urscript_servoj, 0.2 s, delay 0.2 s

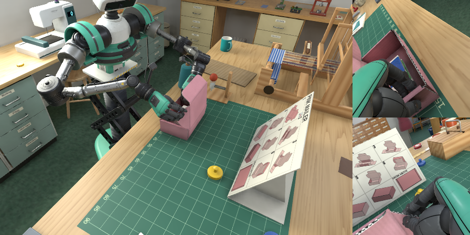R joints 53 66 -46 112 28 -47 118, 630 -252 1049, 62 59 -53, 72 -69 7, 0, tips 15 41 123, 22 52 126, 4 54 123, -12 55 122, -28 50 109. L joints 71 18 -58 76 84 -77 -42, 530 -36 932, 0 1 -100, 0 100 1, 4, tips 17 -38 124, 23 -57 126, 4 -56 125, -13 -55 121, -28 -54 109. Torso joints 251. Base. Camera 979 -888 1615, -39 66 -64, 85 53 3
servoj([0.9214, 1.1510, -0.7957, 1.9576, 0.4954, -0.8139, 2.0656]) # right
rq_move(255) # right
set_thumb([0.015, 0.041, 0.123]) # right
set_index([0.022, 0.052, 0.126]) # right
set_middle([0.004, 0.054, 0.123]) # right
set_ring([-0.012, 0.055, 0.122]) # right
set_little([-0.028, 0.050, 0.109]) # right
servoj([1.2432, 0.3124, -1.0208, 1.3255, 1.4725, -1.3414, -0.7369]) # left
rq_move(245) # left
set_thumb([0.017, -0.038, 0.124]) # left
set_index([0.023, -0.057, 0.126]) # left
set_middle([0.004, -0.056, 0.125]) # left
set_ring([-0.013, -0.055, 0.121]) # left
set_little([-0.028, -0.054, 0.109]) # left
set_torso([0.251])
set_base([0.000, 0.000, 0.0000])

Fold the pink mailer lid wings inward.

servoj([0.9377, 0.9983, -0.8181, 2.0210, 0.2286, -1.2209, 2.3193]) # right
set_thumb([0.021, 0.079, 0.100]) # right
set_index([0.018, 0.024, 0.111]) # right
set_middle([0.005, 0.046, 0.120]) # right
set_ring([-0.012, 0.048, 0.119]) # right
servoj([1.2466, 0.3102, -1.0203, 1.3226, 1.4734, -1.3433, -0.7372]) # left
rq_move(255) # left
set_thumb([0.014, -0.067, 0.110]) # left
set_index([0.019, -0.038, 0.117]) # left
set_middle([0.004, -0.049, 0.121]) # left
set_ring([-0.013, -0.054, 0.121]) # left
set_little([-0.027, -0.052, 0.108]) # left
set_torso([0.250])
